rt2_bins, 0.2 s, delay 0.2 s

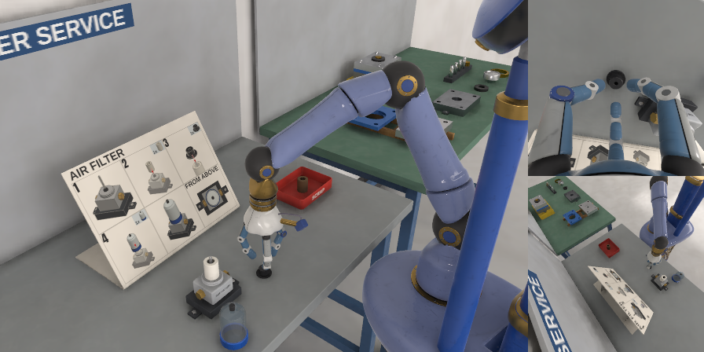R 341 328 934, 0 0 -100, -5 100 0, 37, tips 0 -27 146, 23 13 146, -24 13 146. Base. Camera -380 850 1699, 69 -50 -52, -60 -80 -2

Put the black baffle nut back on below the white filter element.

0 128 128 127 128 128 129 188 128 128 128 128 128 128 128 128 128 128 128 128
